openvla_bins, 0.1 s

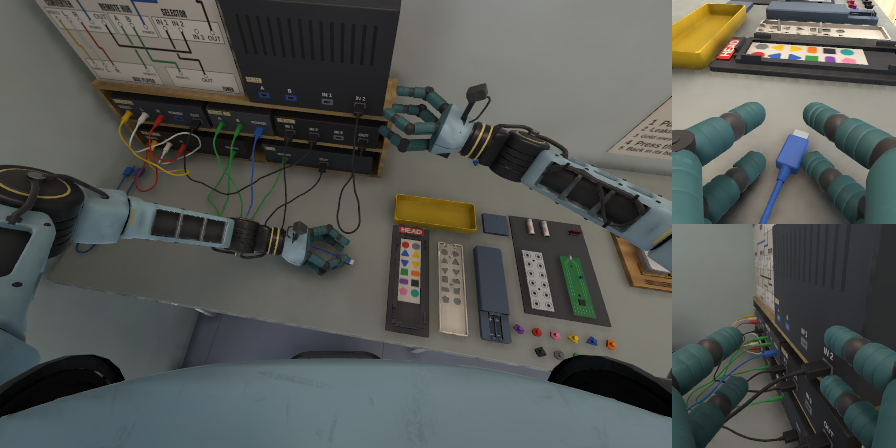R 106 -204 499, -90 -41 17, 44 -78 44, 49, tips 19 -33 131, 19 33 131, -19 33 131, -19 -33 131. L 10 66 636, 95 19 26, -4 87 -49, 22, tips 19 19 131, 19 -19 131, -19 -20 131, -19 20 132. Base. Head 0 60. Camera 1415, 0 -49 -87

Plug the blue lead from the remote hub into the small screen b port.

128 128 128 128 128 128 113 128 128 128 128 128 128 128 128 128 128 128 128 128 126 129 130 127 126 51 128 128 128 128 128 128 128 128 128 128 128 128 128 128 128 128 128
